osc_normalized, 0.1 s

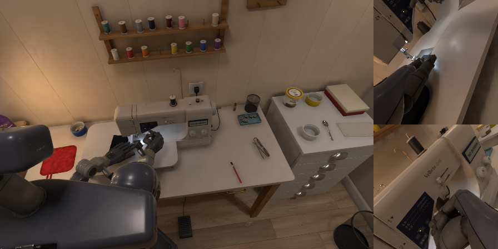R 488 -205 928, 90 36 -24, 37 -93 0, 0, tips 21 44 80, 17 47 124, 6 43 75, -10 40 66, -23 39 60. L 421 -41 785, 21 -9 -97, -75 62 -22, 28, tips 56 -104 74, 25 -141 99, 9 -152 103, -18 -143 100, -39 -123 85. Base. Camera -172 -343 1749, 64 -5 -77, -12 -99 -4

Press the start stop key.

[0.000, 0.000, 0.000, 0.000, 0.000, 0.000, 1.00, 0.000, 0.000, 0.000, 0.000, 0.000, 0.000, 0.000, 0.000, 0.000, 0.000, 0.000, 0.000, 0.000, 0.000, 0.000, -0.003, -0.001, 0.029, 0.000, 0.000, 0.000, 0.80, 0.000, 0.000, 0.000, 0.000, 0.000, 0.000, -0.008, 0.000, -0.005, 0.004, -0.006, -0.006, 0.000, 0.000, 0.000, 0.000, 0.000, 0.000]
